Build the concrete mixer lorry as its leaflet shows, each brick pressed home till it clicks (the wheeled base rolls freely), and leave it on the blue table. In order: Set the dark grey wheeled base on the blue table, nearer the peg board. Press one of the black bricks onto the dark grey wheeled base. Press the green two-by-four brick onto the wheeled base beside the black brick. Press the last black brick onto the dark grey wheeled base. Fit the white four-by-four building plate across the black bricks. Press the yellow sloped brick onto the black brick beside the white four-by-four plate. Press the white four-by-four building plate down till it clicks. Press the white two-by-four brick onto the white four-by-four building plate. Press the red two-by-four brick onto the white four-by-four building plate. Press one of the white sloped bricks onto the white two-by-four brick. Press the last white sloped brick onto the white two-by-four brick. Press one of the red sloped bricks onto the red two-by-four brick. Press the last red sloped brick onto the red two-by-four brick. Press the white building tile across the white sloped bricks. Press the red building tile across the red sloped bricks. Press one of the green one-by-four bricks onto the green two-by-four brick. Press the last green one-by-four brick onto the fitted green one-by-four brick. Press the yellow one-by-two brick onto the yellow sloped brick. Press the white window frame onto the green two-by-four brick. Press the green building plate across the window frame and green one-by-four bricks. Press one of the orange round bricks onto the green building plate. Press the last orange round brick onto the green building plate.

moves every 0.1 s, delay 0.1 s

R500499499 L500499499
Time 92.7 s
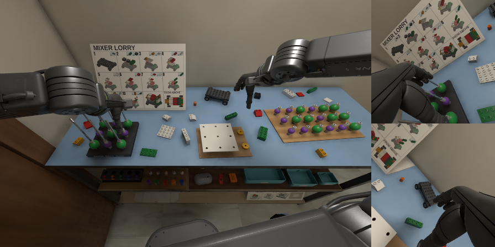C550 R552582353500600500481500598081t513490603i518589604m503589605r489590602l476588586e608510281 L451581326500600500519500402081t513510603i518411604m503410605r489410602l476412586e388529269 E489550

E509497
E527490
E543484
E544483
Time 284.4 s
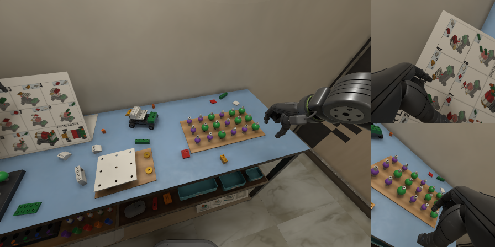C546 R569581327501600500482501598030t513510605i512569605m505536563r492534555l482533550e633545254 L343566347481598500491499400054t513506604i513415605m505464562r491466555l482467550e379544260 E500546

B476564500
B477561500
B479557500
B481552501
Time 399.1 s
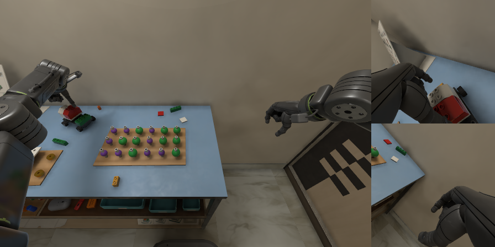C546 R569579326501600500483500598026t513513605i513566605m505537562r492533556l482533550e629551254 L363601384498600501593502464053t512505604i513417605m505463562r492466555l482467550e410554302 E500546

L501517495e497510499
L500512496e496506496
hold
hold
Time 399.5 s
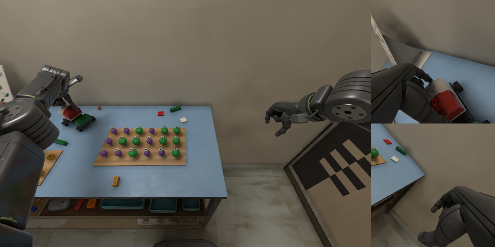C546 R569579326501600500483500598026t513513605i513566605m505537562r492533556l482533550e629551254 L363607383501600500593500464053t512505604i513417605m505463562r492466555l482467550e412557303 E500546

hold
hold
hold
hold
hold
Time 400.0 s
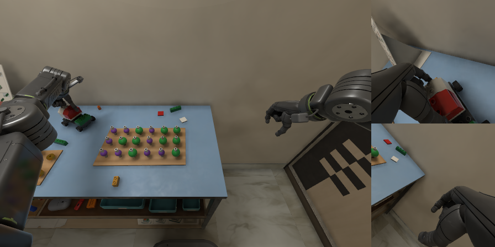C546 R569579326501600500483500598026t513513605i513566605m505537562r492533556l482533550e629551254 L363607383500600501593500464053t512505604i513417605m505463562r492466555l482467550e411557303 E500546

Lt500495500i500505500
Lt500494500
Li500505500
Lt500495500i500504500
Lt500494500i500505500
Lt500496500i500503500
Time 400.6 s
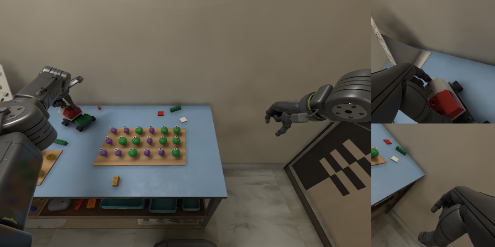C546 R569579326501600500483500598026t513513605i513566605m505537562r492533556l482533550e629551254 L363607383500600501593500464045t513500604i513422605m505463562r492466555l482467550e411557303 E500546

Lt500494501i500505501m500500498r500500498l500500498
Li500505501m500500497
Lt500493500i500507500r500500497
Lt500493500i500507500m500500497l501500498
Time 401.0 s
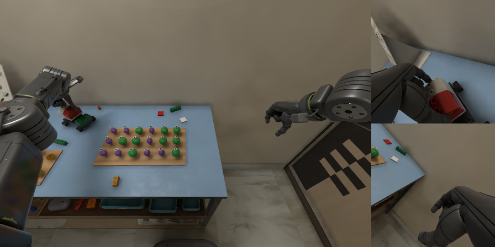C546 R569579326501600500483500598026t513513605i513566605m505537562r492533556l482533550e629551254 L363607383500600501593500464042t513497605i513423606m505463561r492466554l482467549e411557303 E500546

Lm500500497r500500498
Lr500500498l500500498
Lm500500498
Lr499499498l500499499
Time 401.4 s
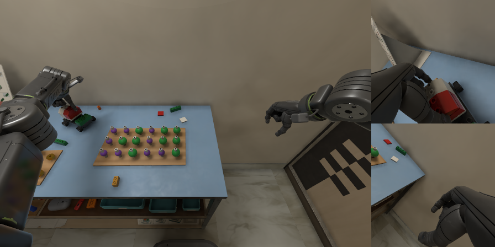C546 R569579326501600500483501598026t513513605i513566605m505537562r492533556l482533550e629551254 L363607383500600501593500464041t512497604i513424605m505463557r492466552l483467547e411557303 E500546

Ll500499499
hold
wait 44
Lt500494500
Lt500497500i500503500
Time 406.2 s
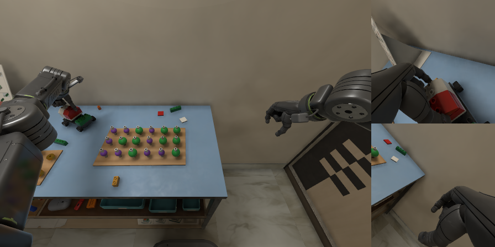C546 R569579326501600500483500598026t513513605i513566605m505537562r492533556l482533550e629551254 L363607383500600501593500464041t512497604i513424605m505463556r491465550l482466545e411557303 E500546

Lt500501500i500499500
Lt500501500
Lt500502500i500498500
Lt500502500i500498500
Lt500504500i500496500
Lt500507500i500494500m500500503r500500502l500500501
